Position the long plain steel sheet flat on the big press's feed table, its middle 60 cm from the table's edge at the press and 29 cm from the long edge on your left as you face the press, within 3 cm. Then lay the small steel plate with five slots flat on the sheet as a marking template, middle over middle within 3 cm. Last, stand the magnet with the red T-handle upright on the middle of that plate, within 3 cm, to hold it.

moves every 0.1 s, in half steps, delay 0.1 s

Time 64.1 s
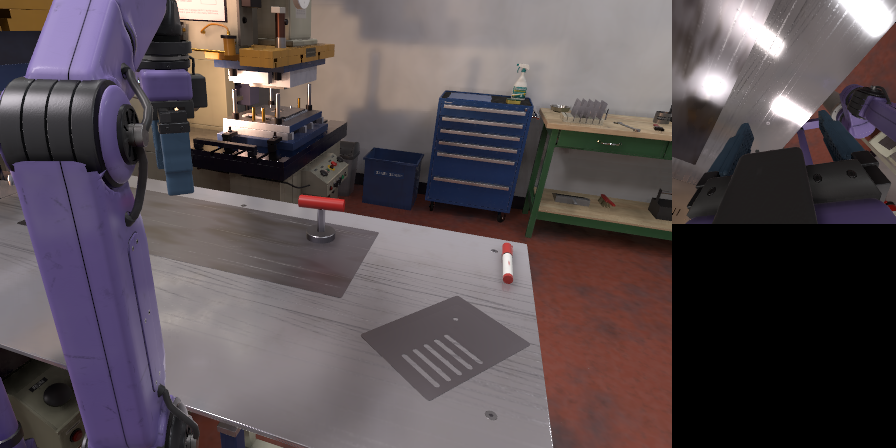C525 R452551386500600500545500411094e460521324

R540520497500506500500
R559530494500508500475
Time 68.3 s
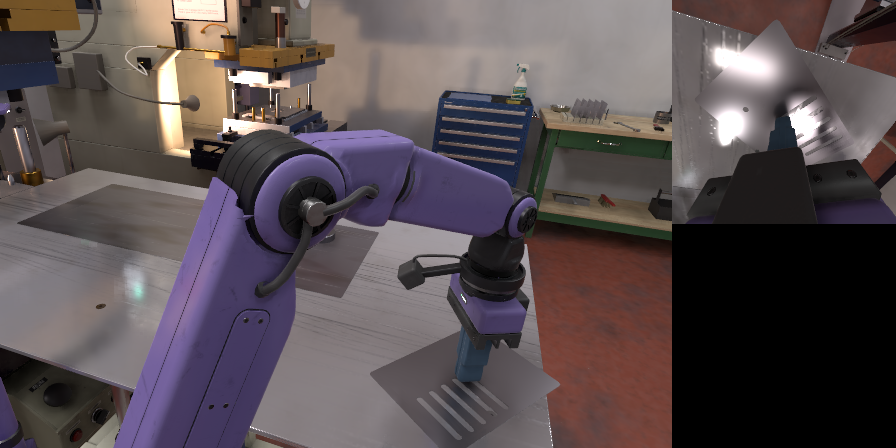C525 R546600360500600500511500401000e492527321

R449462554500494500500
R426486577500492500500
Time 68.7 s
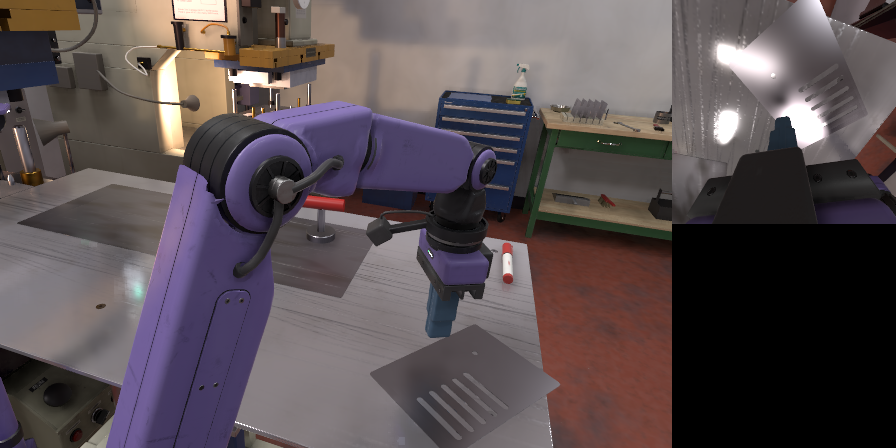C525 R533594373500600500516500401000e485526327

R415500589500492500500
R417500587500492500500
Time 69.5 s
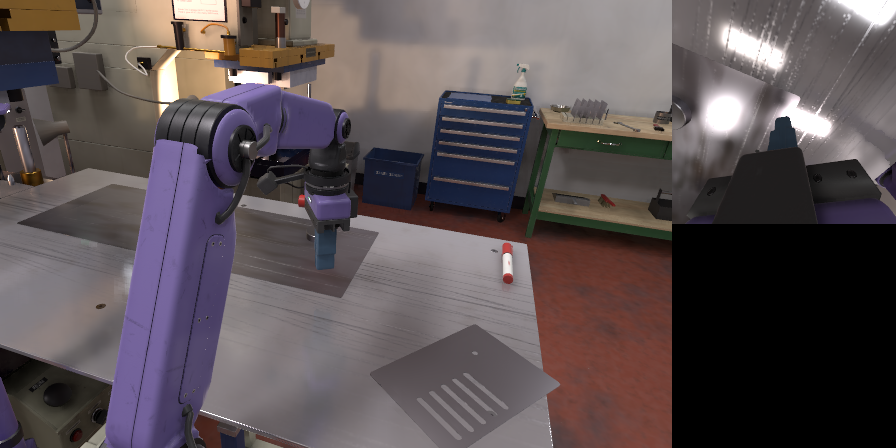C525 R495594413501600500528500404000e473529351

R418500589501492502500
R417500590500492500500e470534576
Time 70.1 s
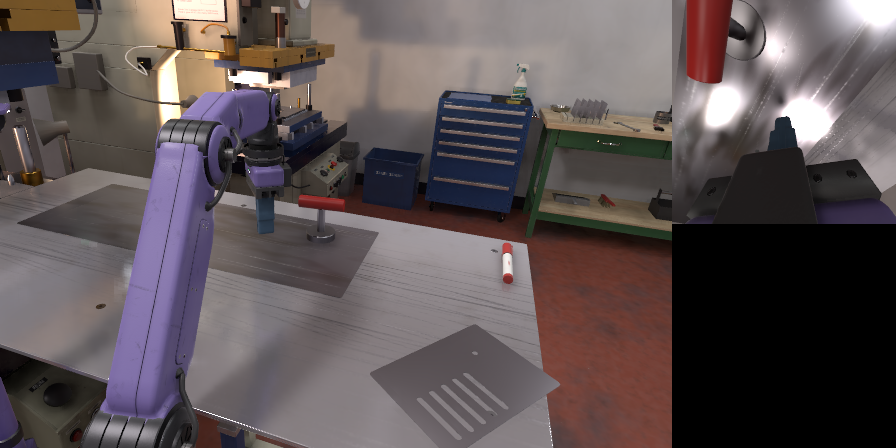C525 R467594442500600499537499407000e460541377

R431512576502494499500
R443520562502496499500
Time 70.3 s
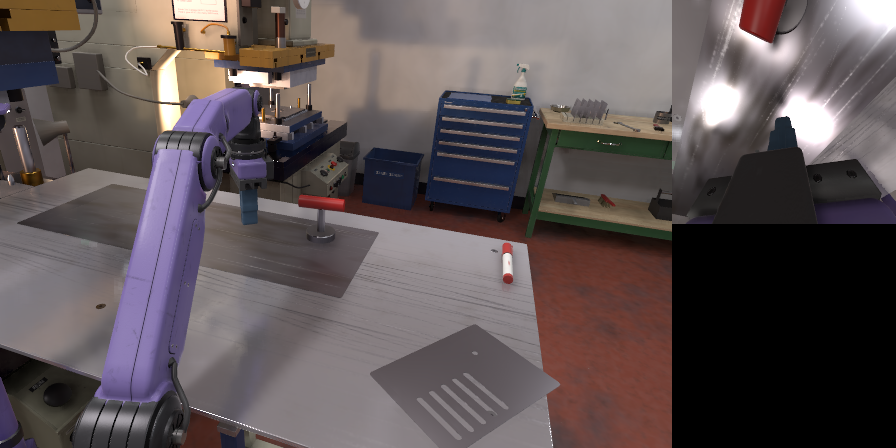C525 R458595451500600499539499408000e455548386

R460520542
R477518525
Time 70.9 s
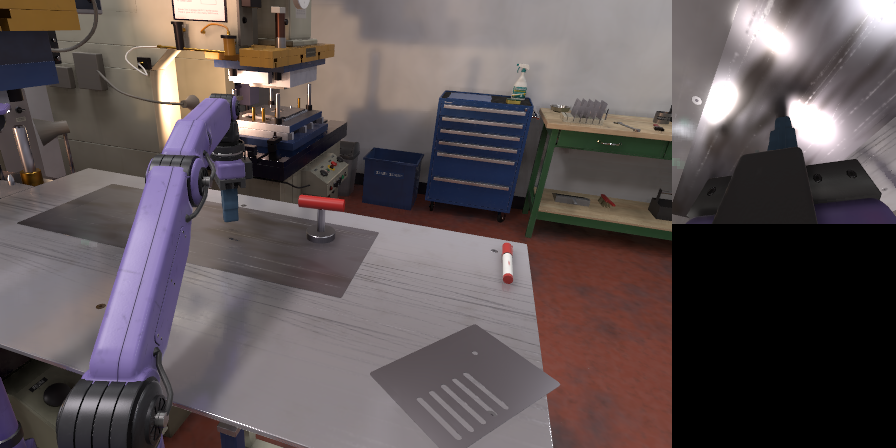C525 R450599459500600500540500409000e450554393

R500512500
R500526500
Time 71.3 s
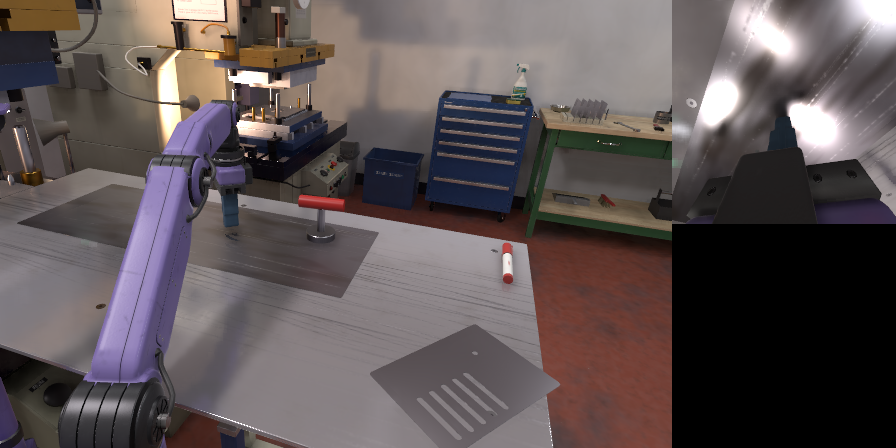C525 R450603459500600500540500409000e451554392

R505518490
R510512478
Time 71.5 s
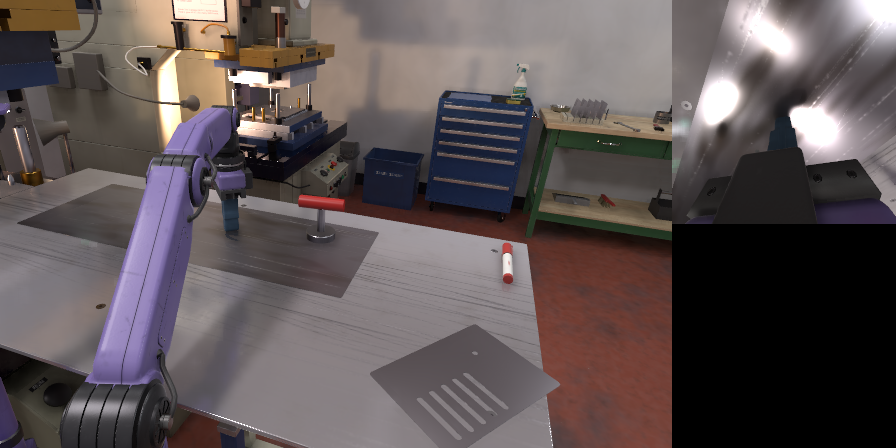C525 R450604459500600501541501409000e451553391

R519512460
R525512449
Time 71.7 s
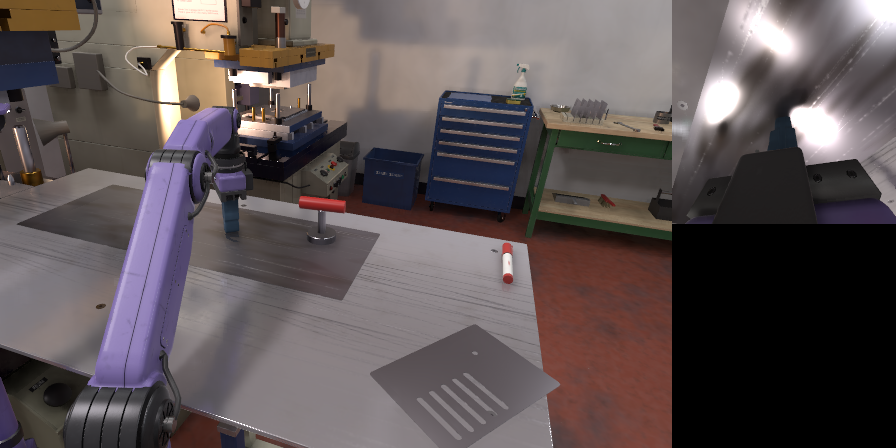C525 R452604456500600502540502409000e453549387

R529512441
R529512438
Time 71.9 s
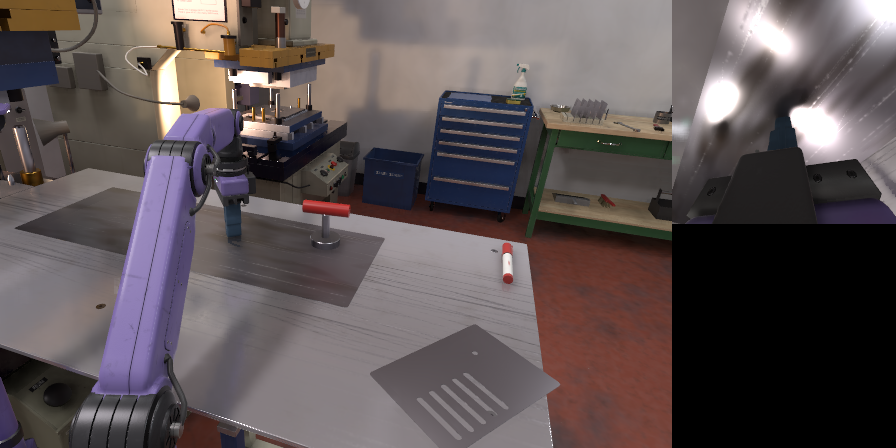C525 R454604450500600502540502409000e455544382

R529512438
R530512440e525476452
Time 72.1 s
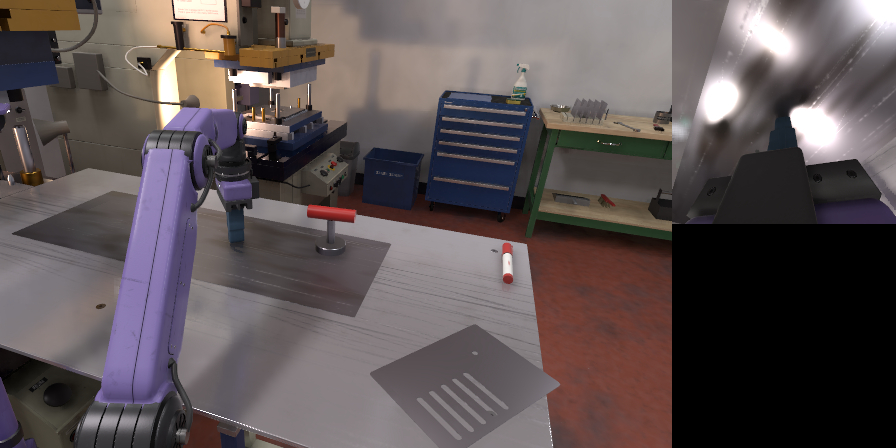C525 R457604444500600502540502409000e457540376

R530512440
R529512438
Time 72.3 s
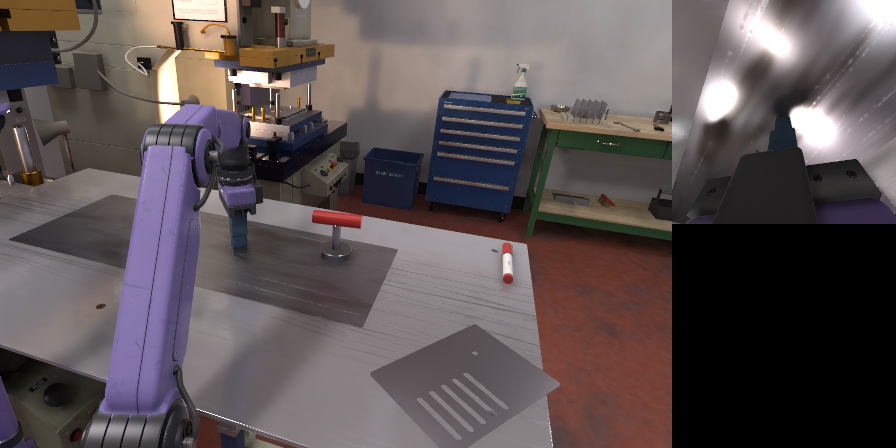C525 R460604438500600502540502409000e460538370

R527512440
R527512442
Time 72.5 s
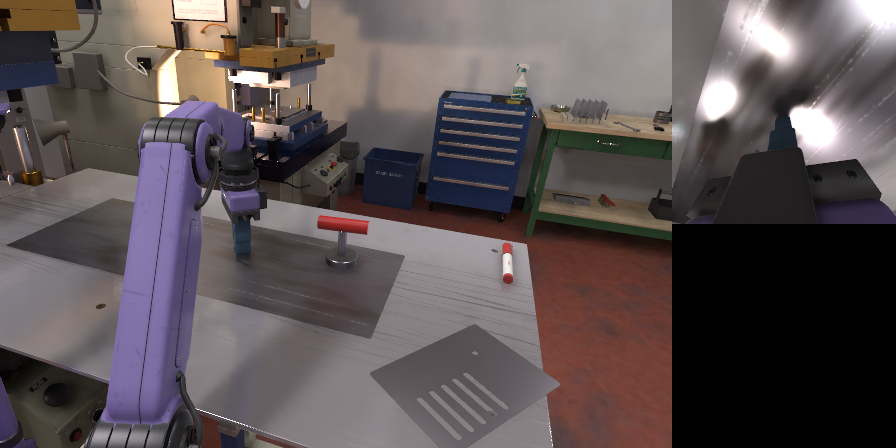C525 R462604433500600502540502409000e462535365

R523512454
R517512464
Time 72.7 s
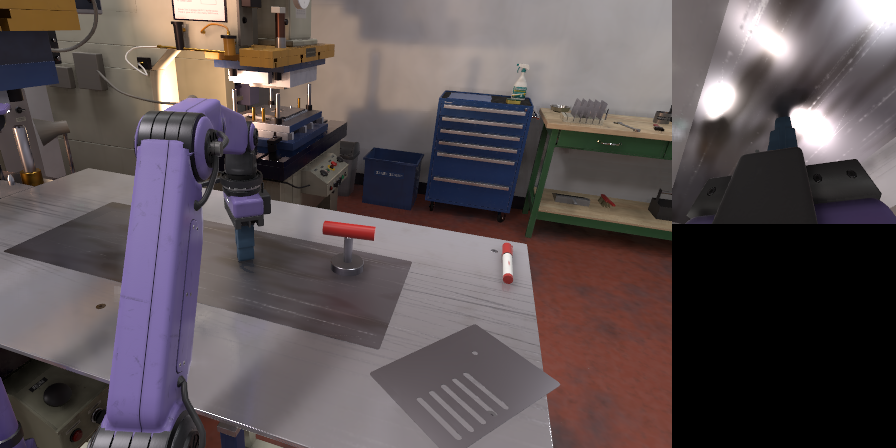C525 R464604428500600502540502409000e463533361

R510512478
hold
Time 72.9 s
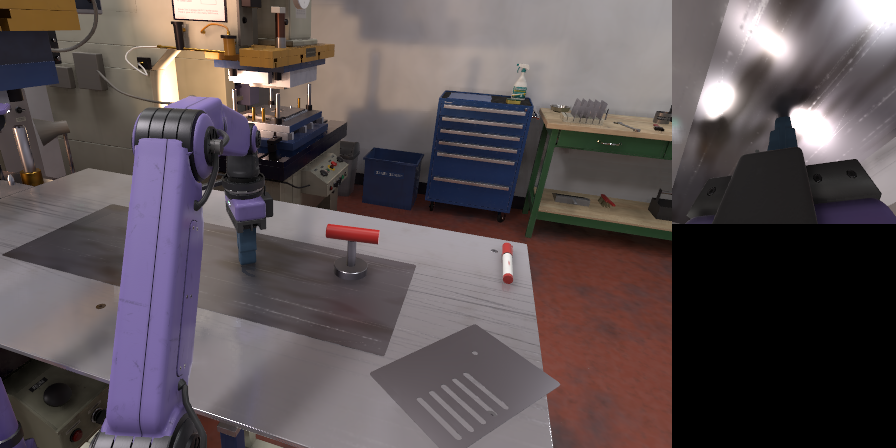C525 R465604426500600502540502409000e463532359

hold
R505498493
R505482493
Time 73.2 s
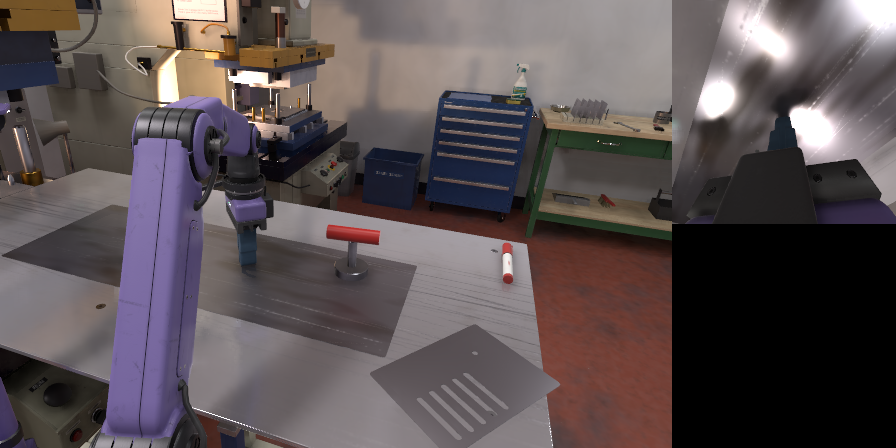C525 R465604426500600501540501409000e463532359

R506454498
R514434498500504500514
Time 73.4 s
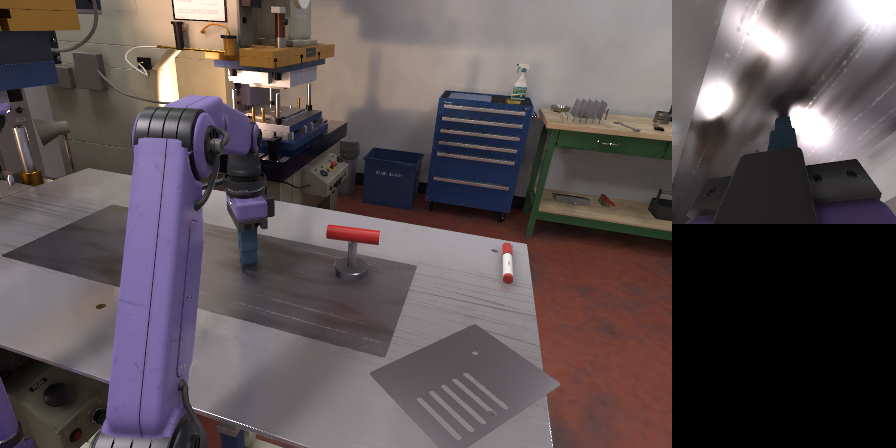C525 R466601425500600500540500409000e463531358

R541428496504516499513
R567434492507528499529
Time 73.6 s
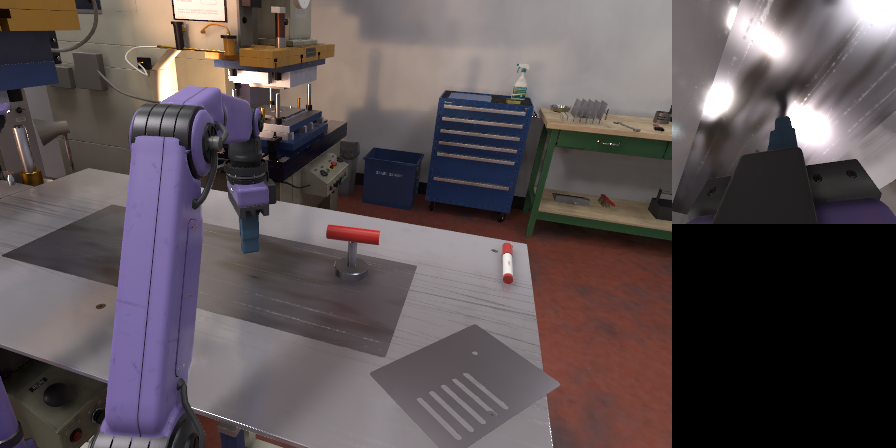C525 R468593425500600501538501407000e464530357

R592450490507536499500
R605464487508540501531
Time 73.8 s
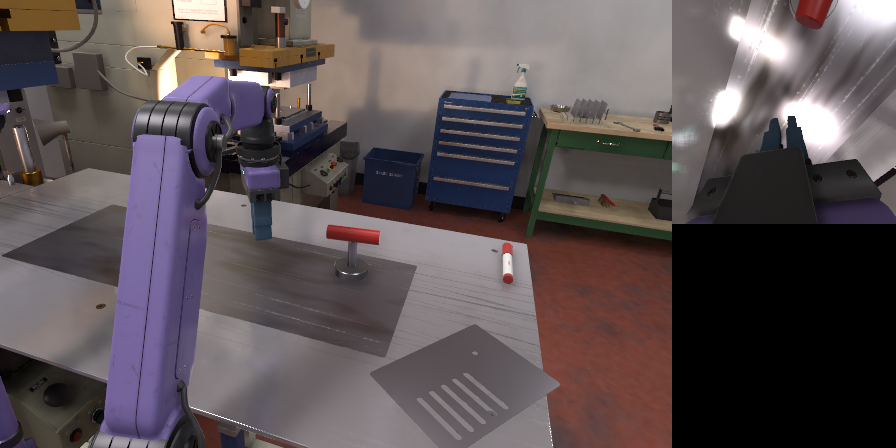C525 R477586424501600504526503404014e468530355

R609470485508542501500
R606470488511542501525
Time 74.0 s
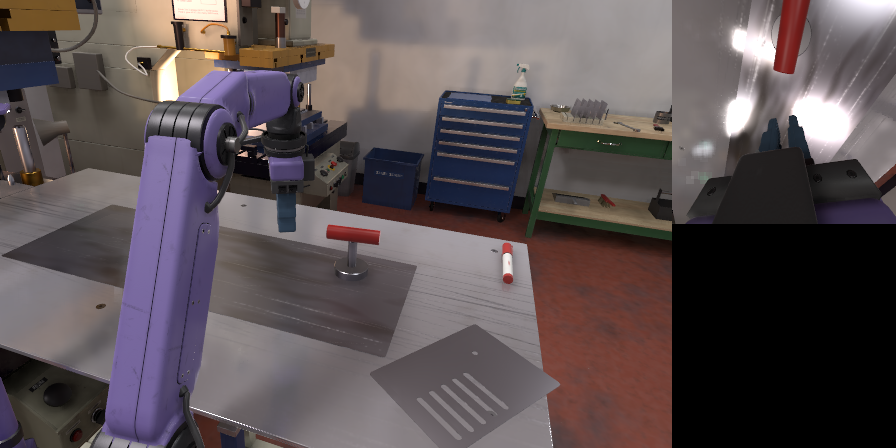C525 R489583422501600507510507401044e472530353

R592474490508536501500
R576478490507528502504
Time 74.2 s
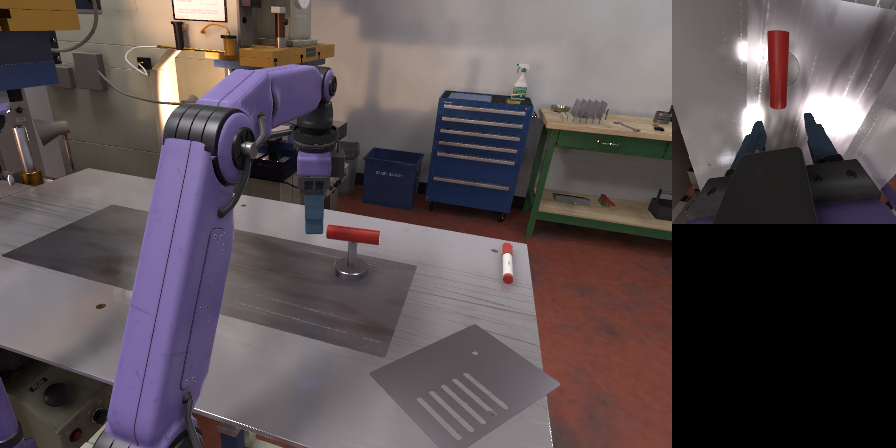C525 R501579421502599511494511401056e476530353

R554486493506520500500
R534492494503514500500
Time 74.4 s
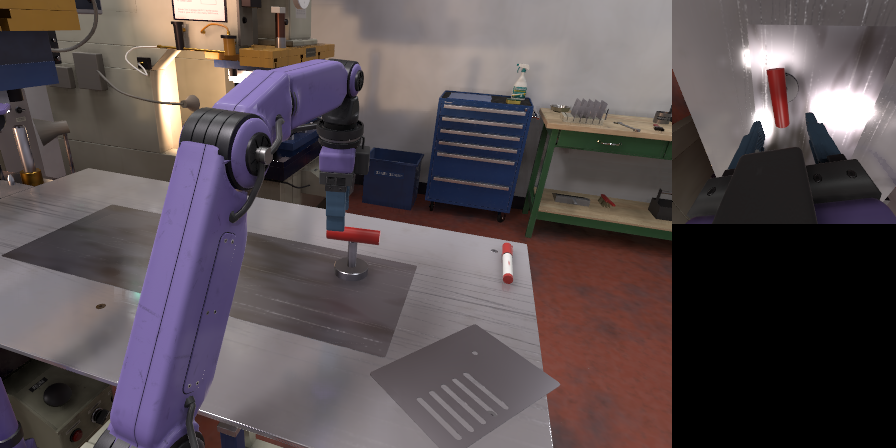C525 R508577420502599513485513402060e479531352

R516496500
R506498500502502499500
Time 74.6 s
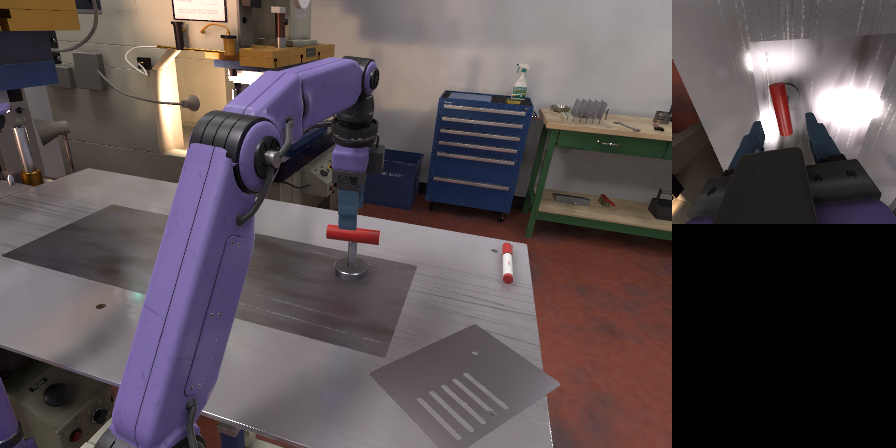C525 R511576420502599513481513403060e480531353

hold
hold
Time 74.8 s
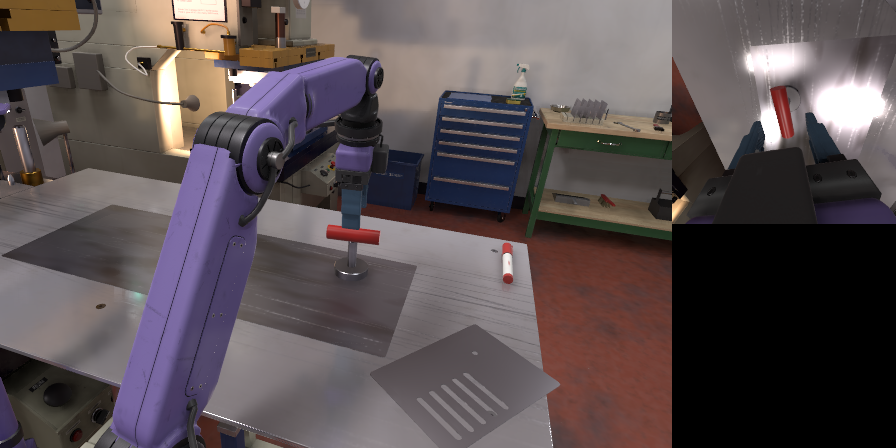C525 R511576420503599514480514403060e480531352

R500514503
R501528504
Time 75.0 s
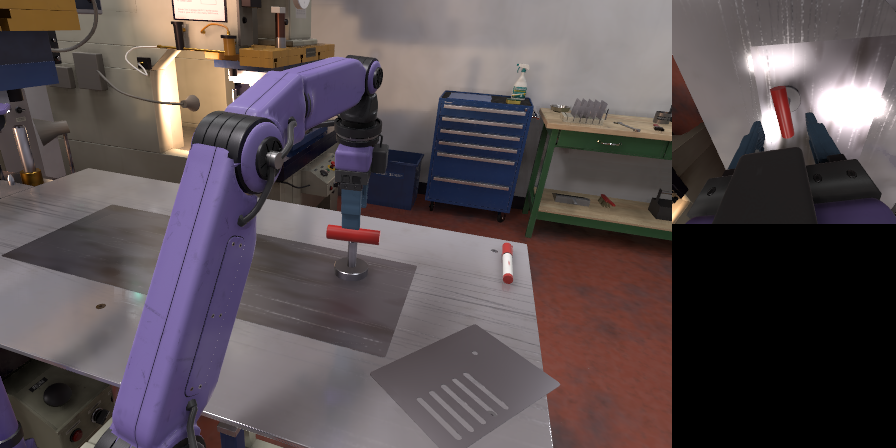C525 R511577420503599514480514403060e480531352

R502544506
R502556509500498500500
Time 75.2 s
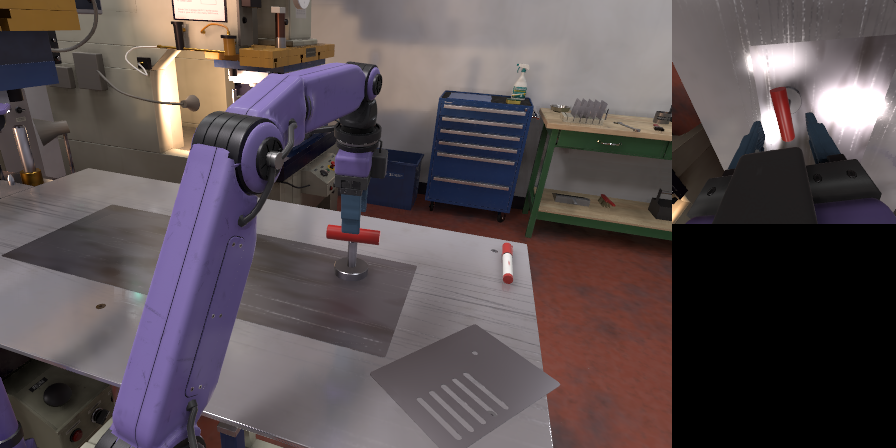C525 R512581420503599514480514403060e480532352

R502558509
R501554507
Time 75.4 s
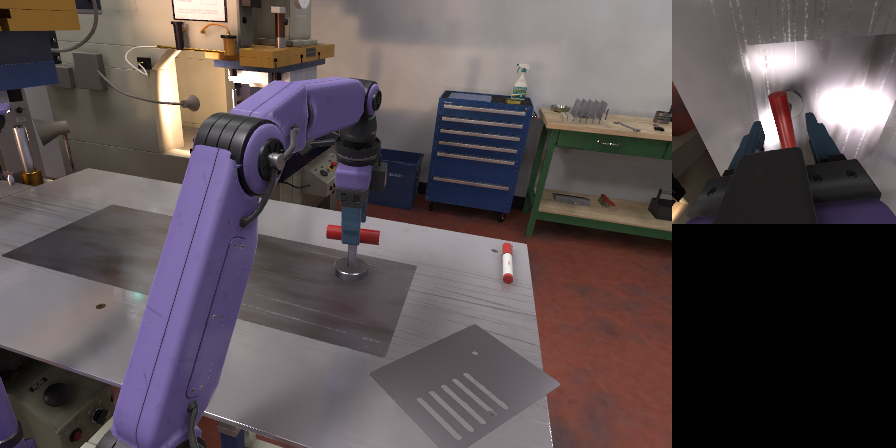C525 R512587422503599514481514403060e481532353

R502544506
R501532504
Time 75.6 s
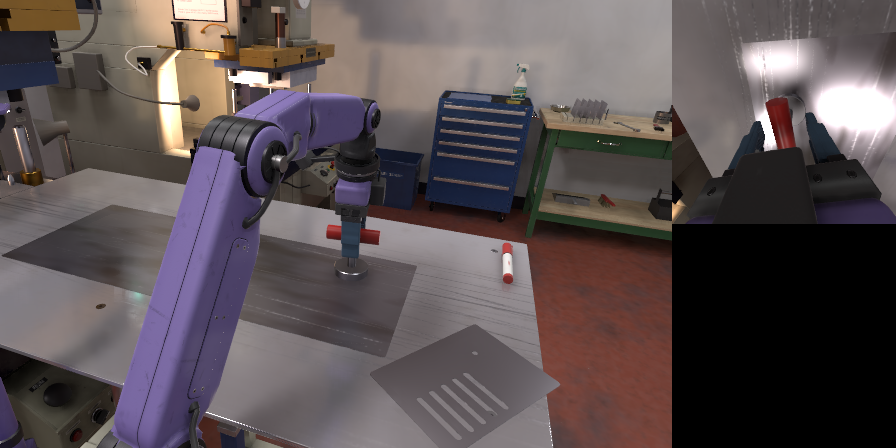C525 R512593422503599514481514403060e481533354

R500516503
hold
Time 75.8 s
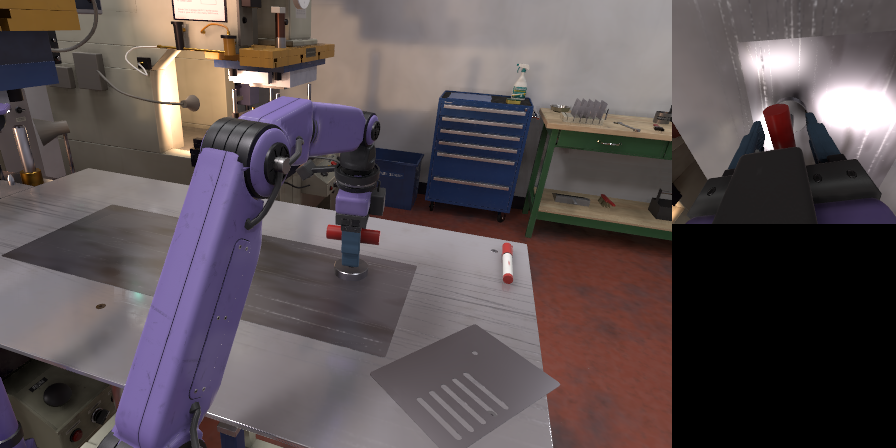C525 R512596423503599514481514403060e481533354

R500500500
R500500500500500500460
R500500500500500500460
R500500500500500500460
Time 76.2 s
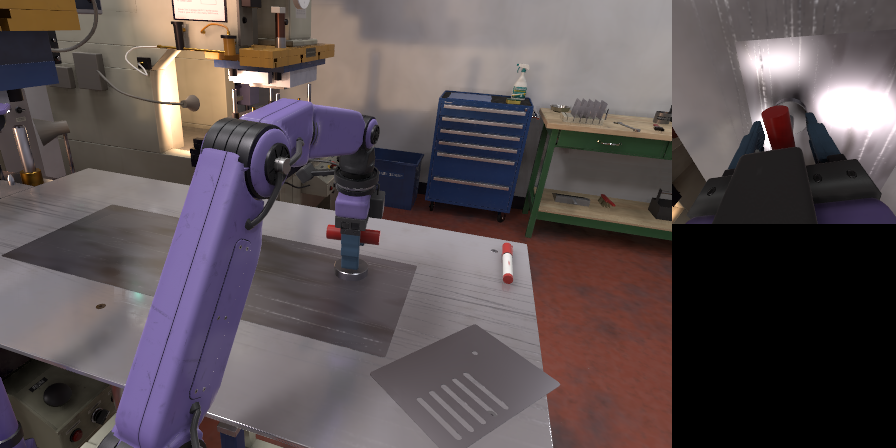C525 R512596423503599514481514403060e481533354

hold
hold
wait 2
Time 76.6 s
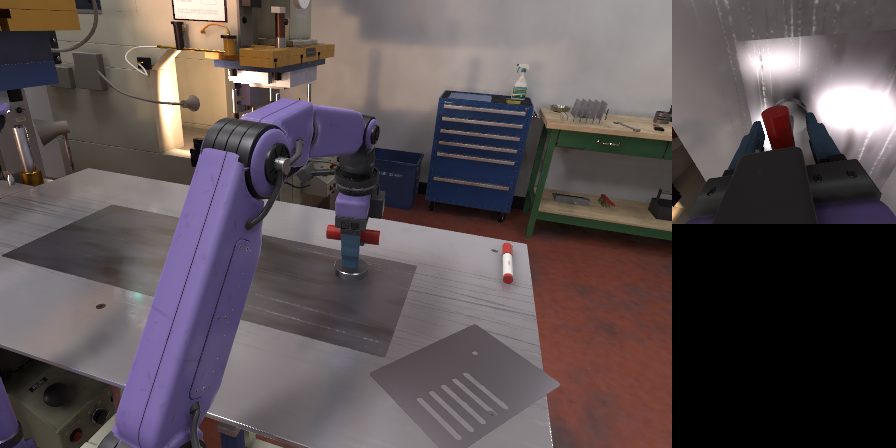C525 R512596423503599514481514403042e481533354

R500500500500500500460
R500500500500500500490
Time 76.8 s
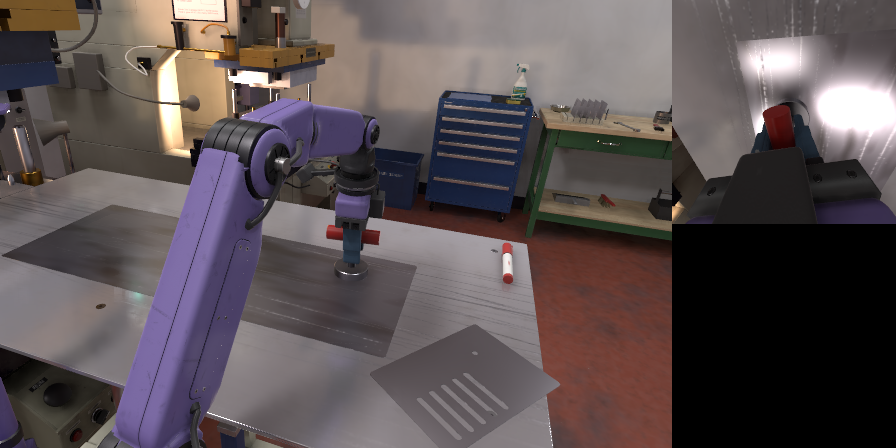C525 R512596423503599514481514403029e481533354

R500500500500500500490
R499498498503500500490
R500496497510500499500e500494476
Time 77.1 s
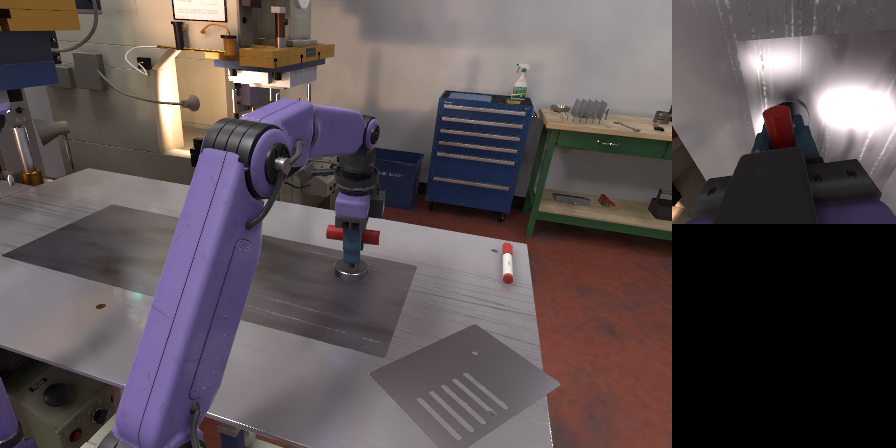C525 R512596423503599514481514403029e481533354

R499494496516500497500e500488463
R499492498522500495500
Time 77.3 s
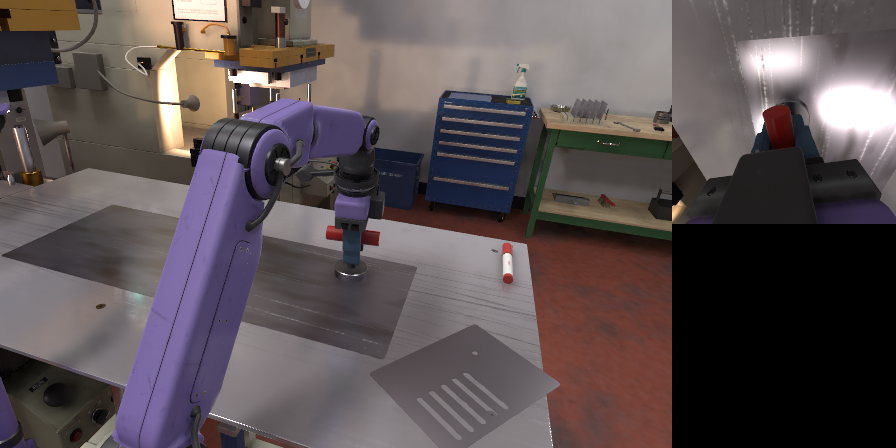C525 R512596422503599516481516403029e482533352

R500492500526498493500
R500494494517500498500
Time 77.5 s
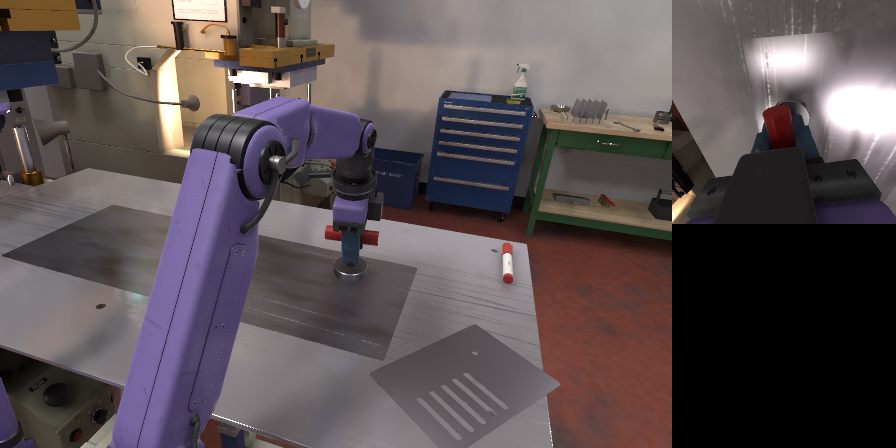C525 R512595422506596526482527405029e480530346

R499492496510500499500
R499486498
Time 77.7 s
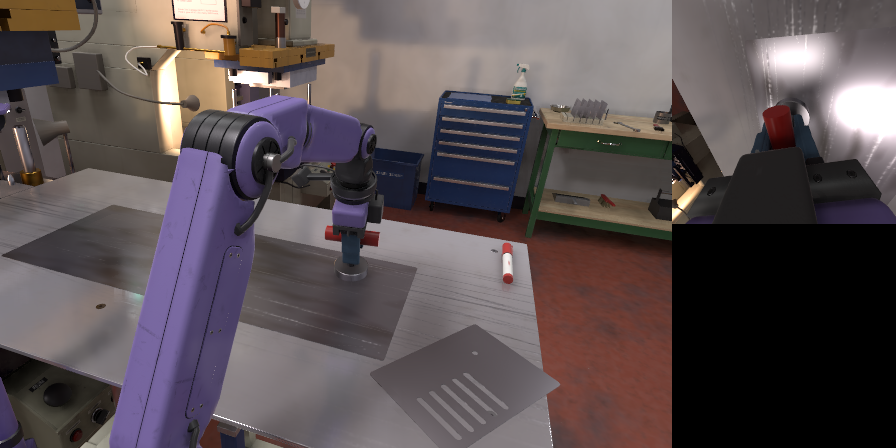C525 R512595421506595530482531407029e480529344

R500474500
R500464500
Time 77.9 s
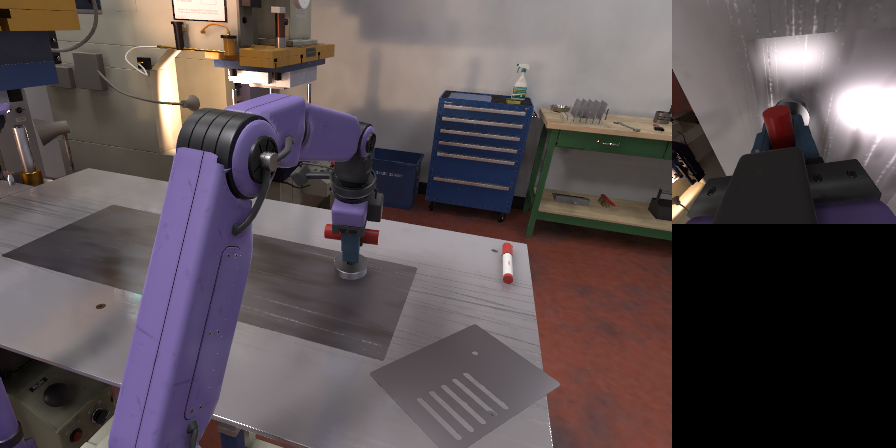C525 R512592421506595531482531407029e480529343

R502462499
R500470500
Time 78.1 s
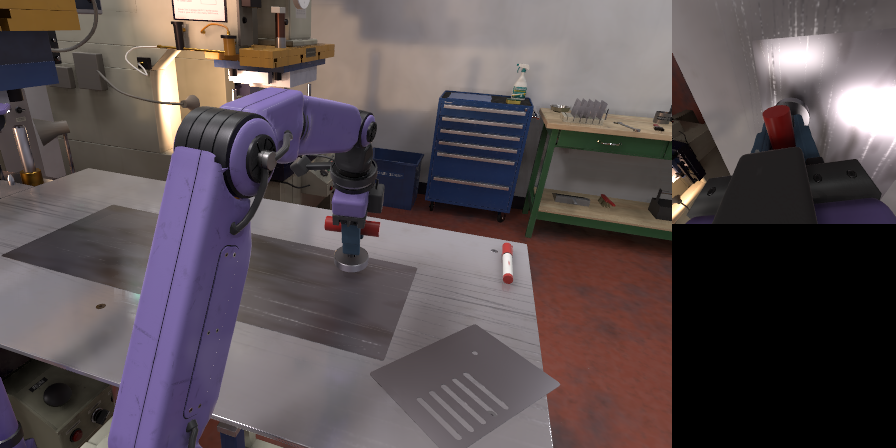C525 R512588421506595530482531407029e479528343

R500480500
hold
